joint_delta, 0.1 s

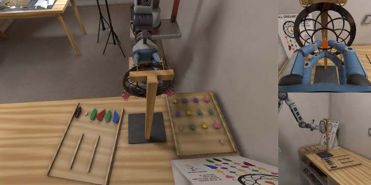R joints 10 21 135 -13 -52 96, 839 -66 1178, 96 1 -26, 0 -100 0, 14, tips 19 -15 146, 18 16 146, -18 6 146, -18 -6 146. Torso joints 513. Base. Camera 1146 -105 1551, -56 1 -83, 6 100 -2

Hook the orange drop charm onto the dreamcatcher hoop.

R498506492501502500486t500508497i500488496m500491496r500510496 B500500500
